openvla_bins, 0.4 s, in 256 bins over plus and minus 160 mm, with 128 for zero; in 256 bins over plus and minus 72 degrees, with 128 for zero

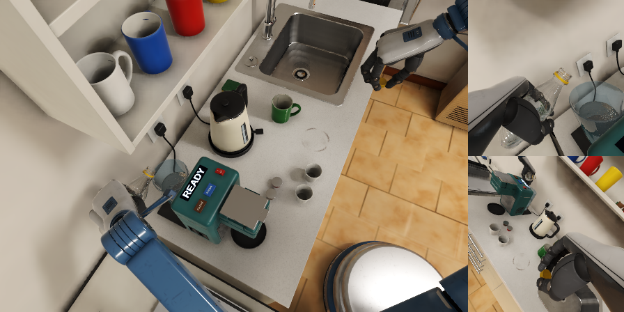R 445 -220 866, 7 43 90, -99 -8 12, 17, tips 21 42 176, 33 76 176, 8 86 177, -15 61 80, -31 60 72. L -284 137 836, 4 26 96, 79 59 -19, 0, tips 22 -49 173, 32 -75 178, 6 -66 174, -17 -71 171, -38 -91 155. Camera 979, -5 -47 -88

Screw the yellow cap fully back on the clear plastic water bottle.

128 128 128 128 128 128 4 128 128 128 128 128 128 128 128 128 128 128 128 128 128 128 125 121 110 139 137 123 0 128 128 128 128 128 128 128 128 128 128 128 128 128 128 128
